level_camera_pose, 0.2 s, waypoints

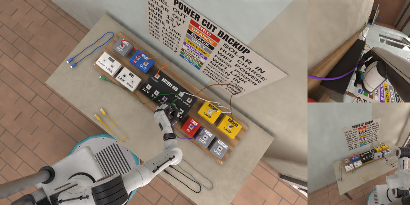R 105 1186 166, 52 39 76, -83 1 56, 0, tips 21 52 155, 29 80 158, 9 64 89, -15 61 79, -31 59 72. Base. Camera 1277, 0 99 15, 100 0 0
R526796292552539576417501556000t500500500i500500500m500500500r500500500l500500500 B500500500

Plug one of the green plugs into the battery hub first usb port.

R526798292552539576417501556001t505515493i500485491l502500501
